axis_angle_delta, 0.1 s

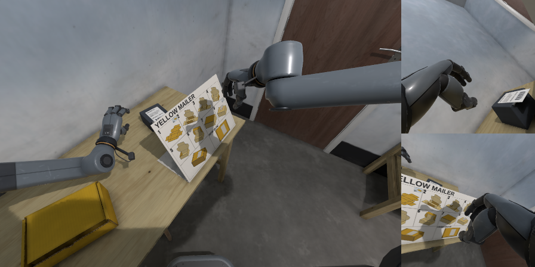R 576 -120 330, 13 5 -99, 93 34 14, 42, tips 17 18 123, 26 76 125, 6 76 124, -15 76 121. L 634 293 193, 85 -1 -53, -53 1 -85, 41, tips 17 -18 123, 26 -76 125, 6 -76 124, -15 -76 121. Base. Head -2 49. Camera 129 -3 669, 66 -2 -75, -3 -100 0

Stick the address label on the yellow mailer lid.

right position: 0.0 0.2 0.0; rotation: -0.98 -0.13 -0.15 0.1; gripper: 4.2; thumb: 0.0 0.0 0.0; index: 0.0 0.0 0.0; middle: 0.0 0.0 0.0; ring: 0.0 0.0 0.0
left position: -0.1 0.2 0.0; rotation: -0.84 -0.32 -0.43 0.1; gripper: 4.1; thumb: 0.0 0.0 0.0; index: 0.0 0.0 0.0; middle: 0.0 -0.1 0.0; ring: 0.0 0.0 0.0
base: 0.2 0.0 -1.9
head: 0.1 0.0
